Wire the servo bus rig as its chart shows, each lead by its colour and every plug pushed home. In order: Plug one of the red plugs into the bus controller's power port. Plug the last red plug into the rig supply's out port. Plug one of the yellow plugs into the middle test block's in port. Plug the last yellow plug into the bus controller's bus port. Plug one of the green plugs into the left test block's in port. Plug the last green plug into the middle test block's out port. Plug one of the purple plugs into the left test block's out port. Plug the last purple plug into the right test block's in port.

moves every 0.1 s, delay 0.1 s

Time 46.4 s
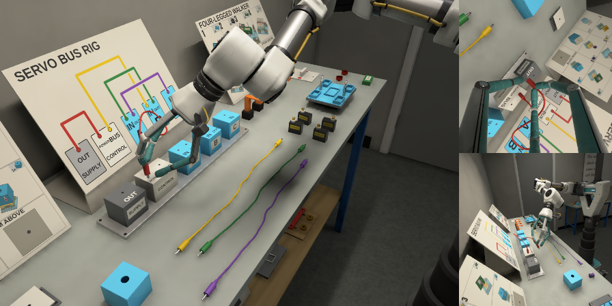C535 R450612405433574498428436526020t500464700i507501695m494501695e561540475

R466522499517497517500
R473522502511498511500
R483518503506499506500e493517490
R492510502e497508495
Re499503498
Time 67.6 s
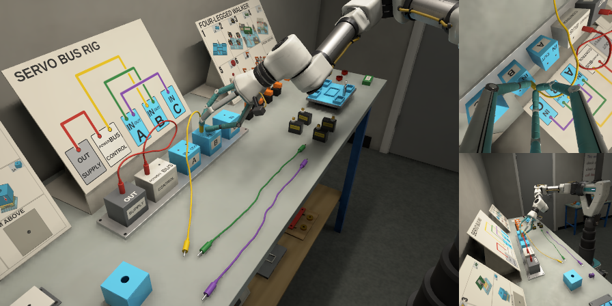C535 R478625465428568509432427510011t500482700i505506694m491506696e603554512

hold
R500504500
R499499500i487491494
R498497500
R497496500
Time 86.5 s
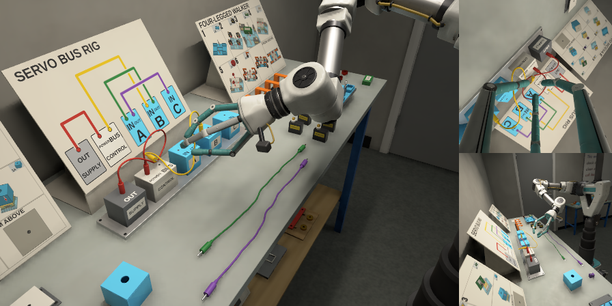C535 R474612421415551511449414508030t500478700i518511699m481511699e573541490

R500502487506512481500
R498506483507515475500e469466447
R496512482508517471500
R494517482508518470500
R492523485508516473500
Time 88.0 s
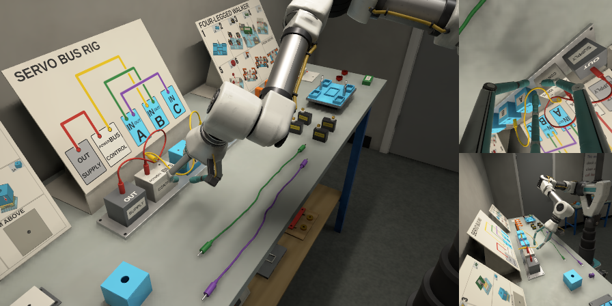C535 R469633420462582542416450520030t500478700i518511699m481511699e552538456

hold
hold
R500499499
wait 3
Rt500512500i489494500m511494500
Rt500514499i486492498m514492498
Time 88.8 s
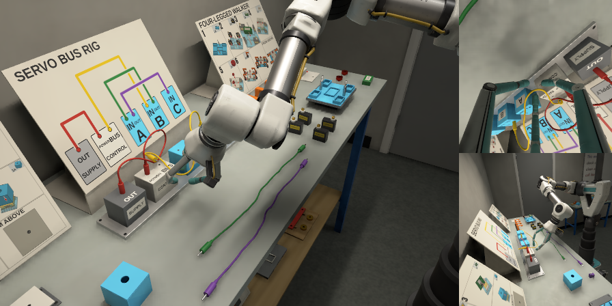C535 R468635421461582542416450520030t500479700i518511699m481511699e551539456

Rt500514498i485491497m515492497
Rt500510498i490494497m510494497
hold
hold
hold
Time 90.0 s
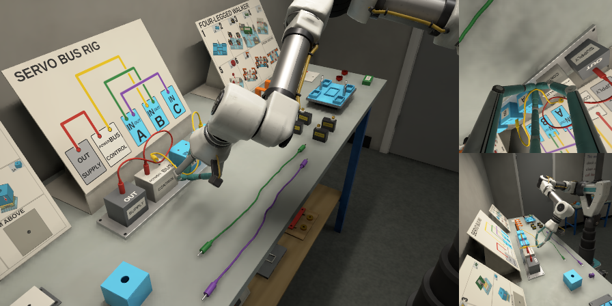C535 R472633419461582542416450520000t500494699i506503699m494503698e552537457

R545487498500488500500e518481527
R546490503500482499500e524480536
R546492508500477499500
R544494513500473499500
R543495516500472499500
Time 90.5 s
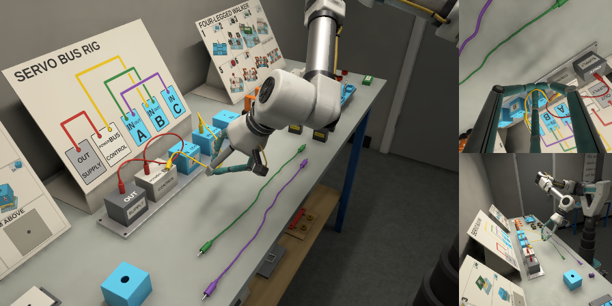C535 R488628418454582534414450505000t500494699i506503699m494503698e560530468

R542497519500471499500
R540498521500471499500e553498557
R539498525500471499500e562500559
R537499528500471500500e571510562
R533501530500472500500e573504553
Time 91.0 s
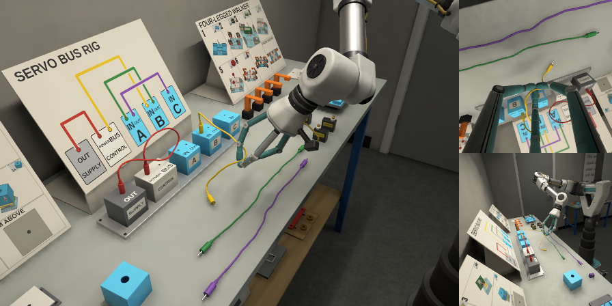C535 R505627425445582514418451470000t500495699i506503699m494503698e579528491

R529502530500474500500e567475531
R527503532500474500500e567467521
R527503535500473499500e575487526
R527506538500472499500e582516534
R524508541500471499500e583530534
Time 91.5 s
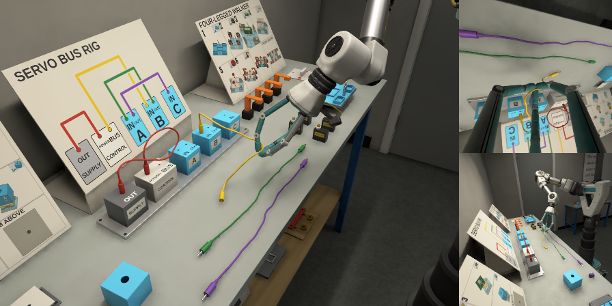C535 R518628436444582492436451441000t500495699i506503699m494503698e607522506

R520509541500471499500e571528524
R516509540500472500500e557519514
R512508537500473500500e539507506
R509509535500473500500e525502503
R506509533501474500500e514508503
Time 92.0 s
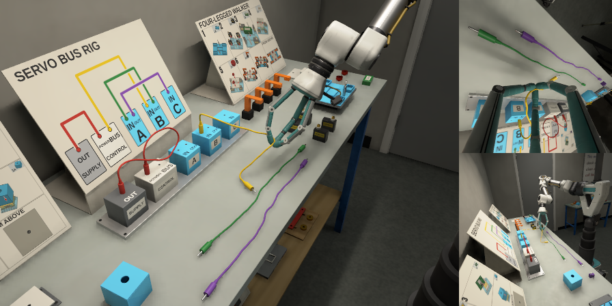C535 R528633452452583471462451422000t500495699i506503699m494503698e634532515

R504512532500475500500e508517505
R503514530500478500500e505528507
R501515527500483500500e502532507
R500514523500488500500e502529506
R500513516e500522504
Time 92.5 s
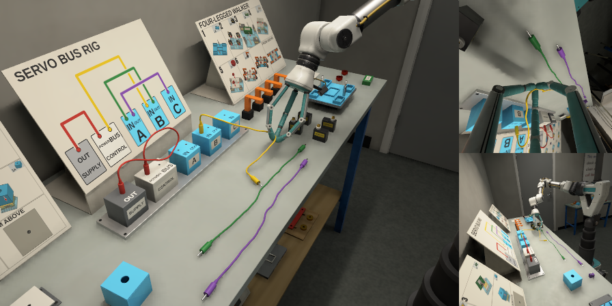C535 R530638465464583457489451414000t500495699i506503699m494503698e638539517

R500510510e501518503
R500506504
hold
hold
hold
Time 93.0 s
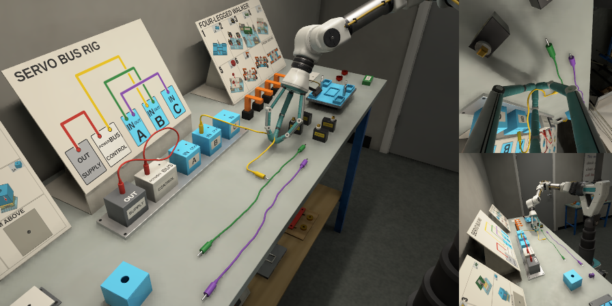C535 R530642470466583455494450413000t500495699i506503699m494503698e638545518

hold
hold
Rt500498500i502501501m499502501
R500502499t500490501i507504501m493505502
R500505499t500482501i513508501m487509502
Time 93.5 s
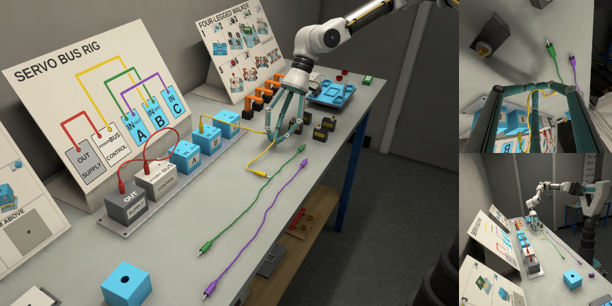C535 R530642470466583455494451413001t500494699i507503699m493503698e638545518

R501508499t500486500i513508500m486508500e501512502
R501508498t500494500i506504500m493504500e502514503
Rm499500500
Rm502499500
R502496500
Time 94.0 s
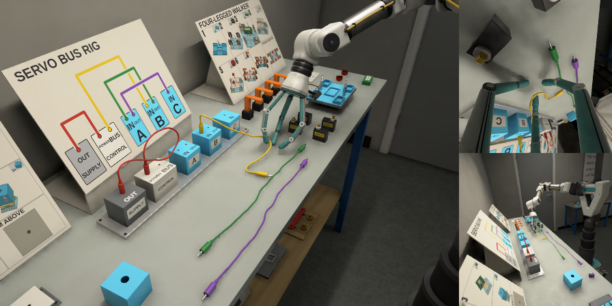C535 R531645470466583455494451413033t500478700i519511700m480512700e638548518

R504491503
R507485506
R509479507500499500500
R508474507
R506469505
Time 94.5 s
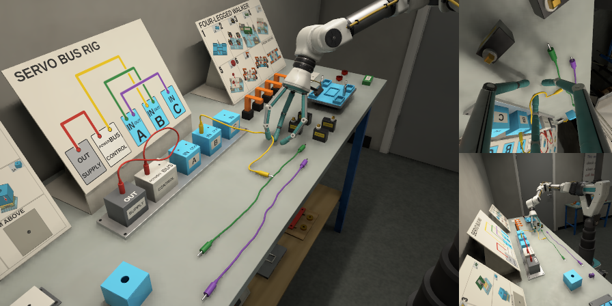C535 R532642471466583455494451413031t500478700i519511700m481511700e642548519

R503465502
R501464499e508490498
R499467497
R499474497
R499483497
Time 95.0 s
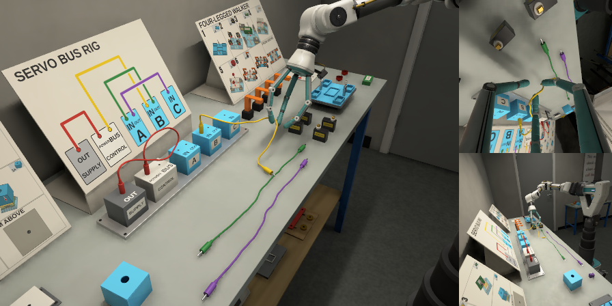C535 R533629473466583455495450413031t500478700i519511700m481511700e646545518

hold
hold
hold
hold
hold
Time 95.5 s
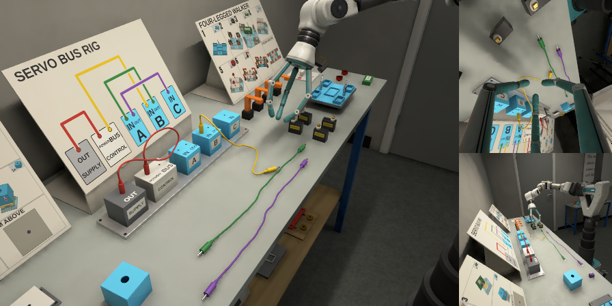C535 R533625473466583455495450413031t500478700i519511700m481511700e646544518

R497499491502503495500
R492499483503505489500
R487497476505509480500
R484495474508512474500
R482494473510515471500e423458479
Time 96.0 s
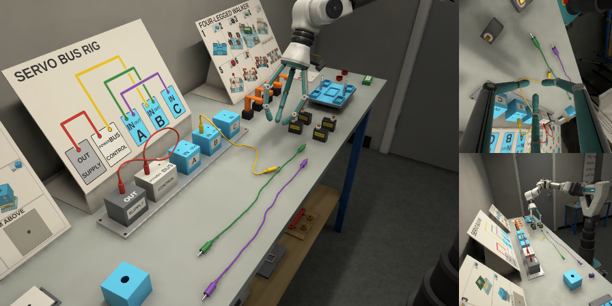C535 R531625468476588459483455413031t500478700i519511700m481511700e638540517

R482493472512516470500e418456470
R482494472514517470500e417459462
R483493471516517471500e417466455
R483495471517517472500e417474448
R482496472519517473500
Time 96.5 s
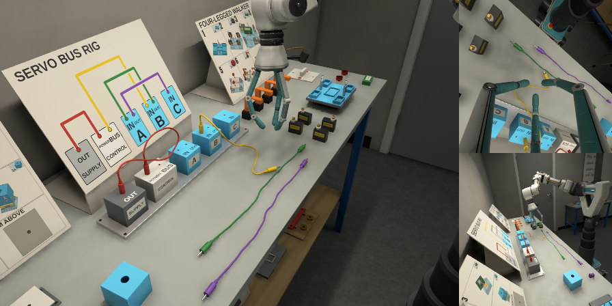C535 R525624459508597478449485415031t500478700i519511700m481511700e606523505

R482497471520517474500
R482498471522517475500
R484500471523517476500e431514437
R485502472525516477500e435523435
R486506473526515479500
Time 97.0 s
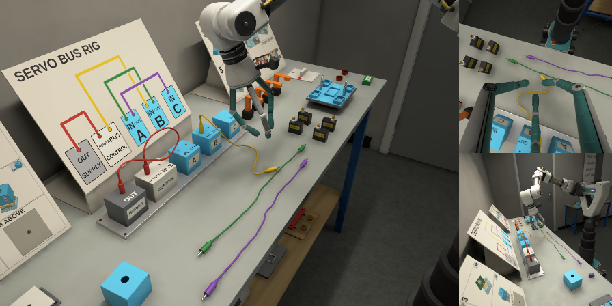C535 R520624450540592500433529432031t500478700i519511700m481511700e574519481

R488508474528514480500
R490512476529513481500
R492517477529512482500
R495528479525509486500e466562444
R499537482519506490500
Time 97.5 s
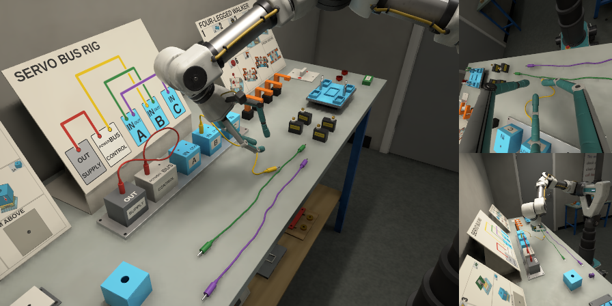C535 R516628442566572521436568464031t500478700i519511700m481511700e552533453

R503536488511503494500
R504528495
R504516498
hold
hold
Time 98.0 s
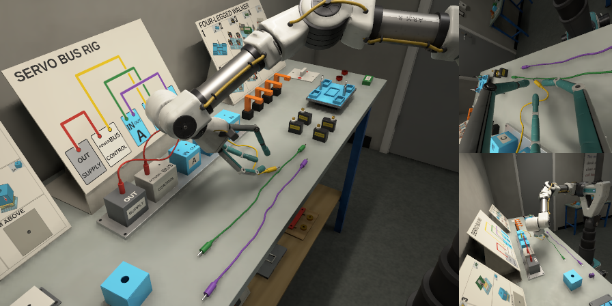C535 R517639439572564527441577476031t500478700i519511700m481511700e546550443

hold
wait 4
R501498500
hold
hold
hold
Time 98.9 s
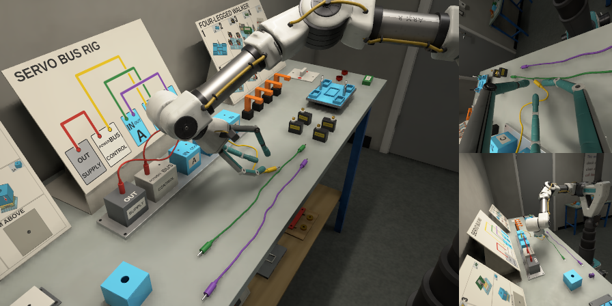C535 R517640440572564527440577476031t500478700i519511700m481511700e546550443

hold
R504502500
R507505503501499500500
R511509506501498500500
R513512507
R512513506500498501500
R509513504
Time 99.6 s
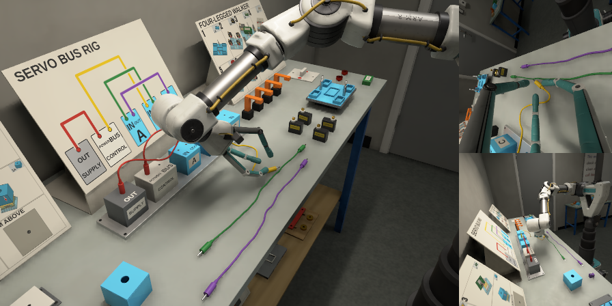C535 R520642442571564528441577476031t500478700i519511700m481511700e546550446

R505511502
R502510500
R501509499
R501509499
R501508499e498508495
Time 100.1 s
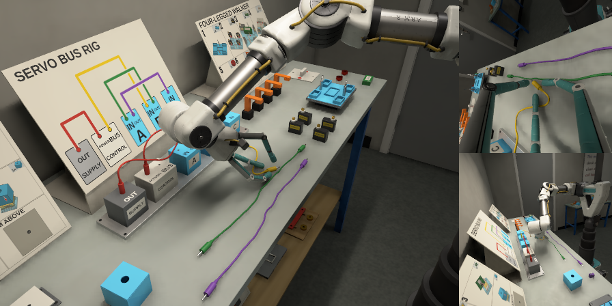C535 R522647443571564529441576475031t500478700i519511700m481511700e547552448

R501507499
hold
Ri500505501m500505501
Ri500507502m500507502
R502503499i501508502m499508502
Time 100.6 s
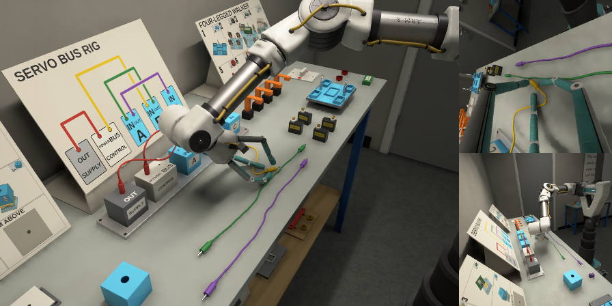C535 R522649443571564529441576475027t500478700i518506698m482506698e546553447

Ri501509502m499509502
Ri501510502m499510502
R502503499500500500500t500486500i479493493m521493493
hold
Ri485493494m515493494
Ri489498496m509498497
Ri488499496m510499497
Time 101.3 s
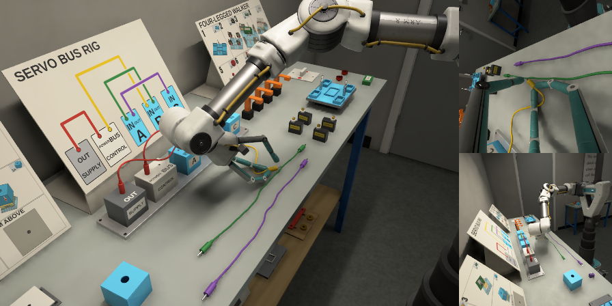C535 R522650443571564529441577475021t500464700i508500695m492501695e546553447

Ri486499495m512499496
Ri486498495
hold
hold
hold
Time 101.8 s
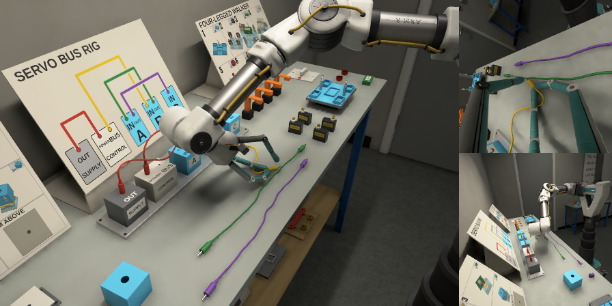C535 R522650443571564529441576475021t500464700i506501695m492501695e546553447

R500486499
R498471498501500501500
R493452495502500508500e507457505
R488442491502501516500e513439507
R482441487503502525500e520429511
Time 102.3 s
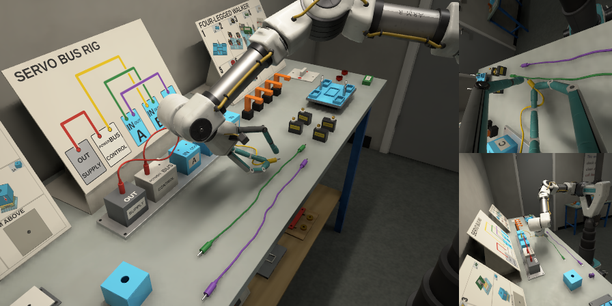C535 R520641443568567530437574476021t500464700i506501695m492501695e547548448

R478446485503504532500e526428513
R474455483502505535500e529434512
R470461483501505537500
R466465482500506537500
R463468481498506537500
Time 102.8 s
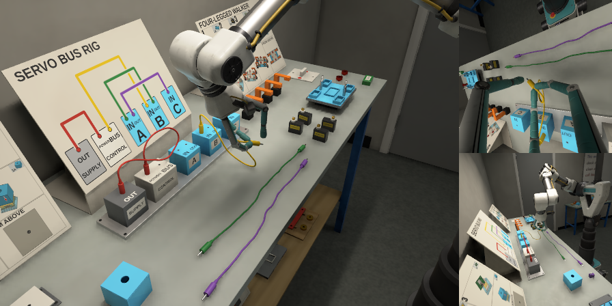C535 R507623437534589531410540482021t500464700i506501695m492501695e557519452

R461472481497507537500
R459477482495507537500e526467506
R457483484493507537500e523472505
R456488487492506537500e520479507
R456494490490506537500e514496523
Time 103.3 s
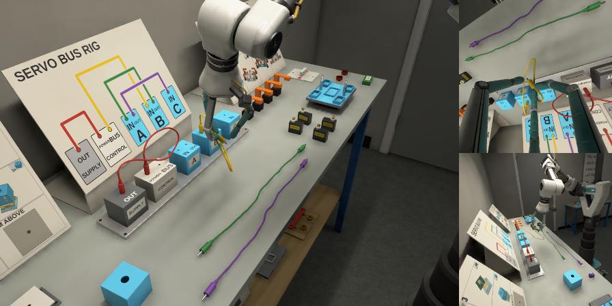C535 R486613431487596525401489491021t500464700i506501695m492501695e568503454

R457499492489505536500e508518542
R459504494487505536500e502541559
R460509497486504535500e499554561
R460516502486503530500e496564556
R462521506489502524500e493572548
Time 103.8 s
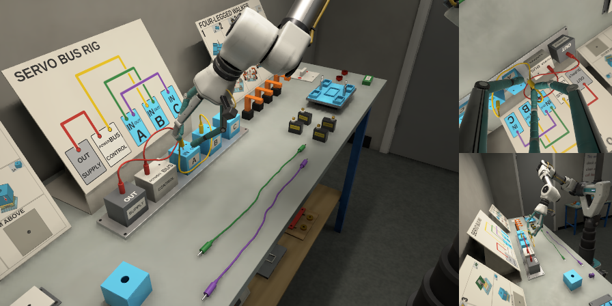C535 R465612428444582514418443504021t500464700i506501695m492501695e571509469

R470522509493501515500
R480519509
hold
R497505501
R499502500500500501500
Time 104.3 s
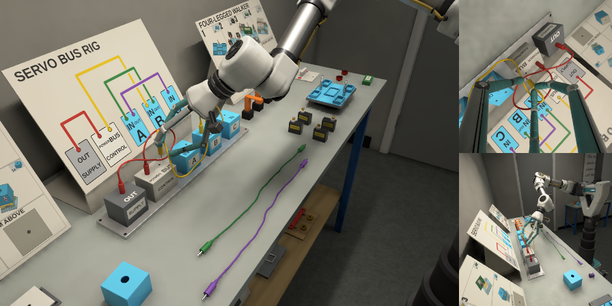C535 R455618431432572509428431510021t500464700i506501695m492501695e569529481

R500500500500500501500
hold
hold
hold
R498500498
R495500497
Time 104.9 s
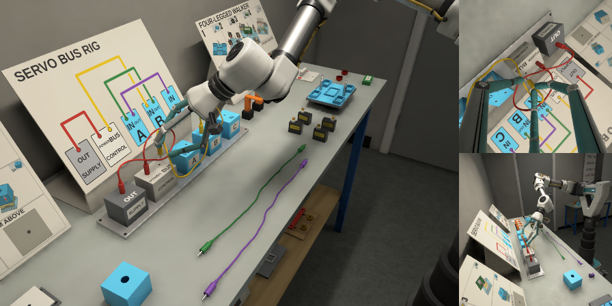C535 R455618431431572509429430510021t500464700i506501695m492501695e569530482

R494501496
R494503495
R497504495
R499504495
R500503496
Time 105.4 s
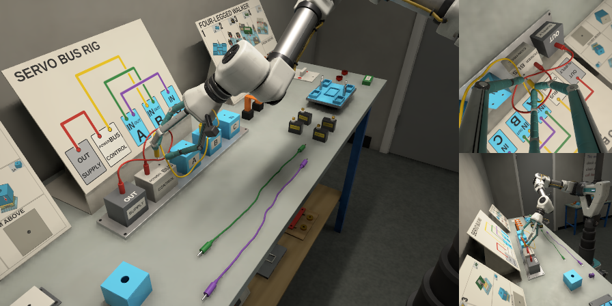C535 R453619430431572509429430511021t500464700i506501695m492501695e567532480

R502501497
R503500497
R504499497
hold
hold
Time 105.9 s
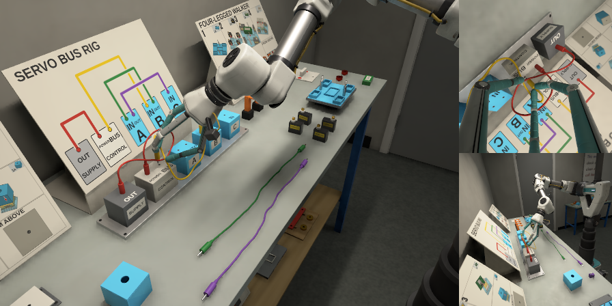C535 R453621429431572509429430511020t500464700i506501695m492501695e567532480

hold
hold
R501499498500505500500
R500499497500510500500
R500499495500516500500e486499480
R500499494500521500500
